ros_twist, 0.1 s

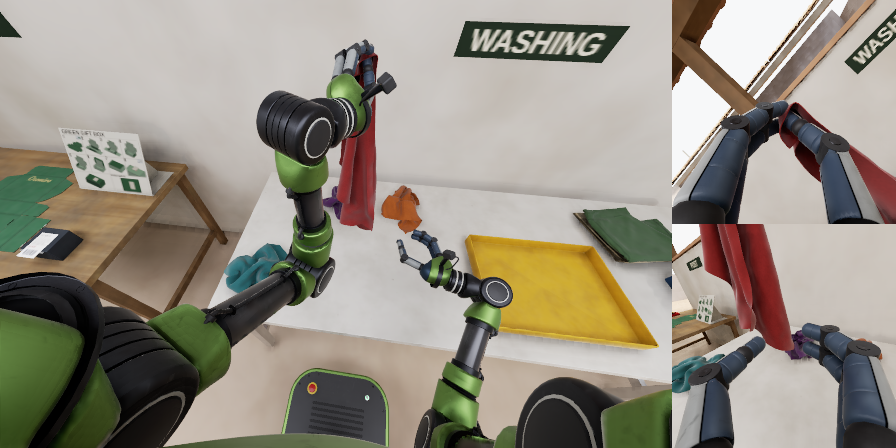R 515 -150 295, 80 60 -2, 60 -80 -3, 40, tips 0 -30 145, 12 28 146, -12 28 147. L 598 27 718, 94 -13 31, 18 -60 -78, 0, tips 0 5 146, 12 -3 148, -12 -6 147. Base. Head 8 52. Camera 108 9 862, 61 9 -79, 14 -99 0

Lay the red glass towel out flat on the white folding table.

right_twist: {linear: {x: 0.001, y: 0.077, z: 0.008}, angular: {x: 0.01, y: 0.10, z: 0.22}}
right_gripper: {position: 0.040}
right_thumb: {thumb_x: 0.000, thumb_y: 0.000, thumb_z: 0.000}
right_index: {index_x: 0.000, index_y: 0.000, index_z: 0.000}
right_middle: {middle_x: 0.000, middle_y: 0.000, middle_z: 0.000}
left_twist: {linear: {x: 0.000, y: 0.000, z: 0.000}, angular: {x: 0.00, y: 0.00, z: 0.00}}
left_gripper: {position: 0.000}
left_thumb: {thumb_x: 0.000, thumb_y: 0.000, thumb_z: 0.000}
left_index: {index_x: 0.000, index_y: 0.000, index_z: 0.000}
left_middle: {middle_x: 0.000, middle_y: 0.000, middle_z: 0.000}
cmd_vel: {linear: {x: 0.000, y: 0.000}, angular: {z: 0.00}}
head: {pan: 0.00, tilt: 0.00}
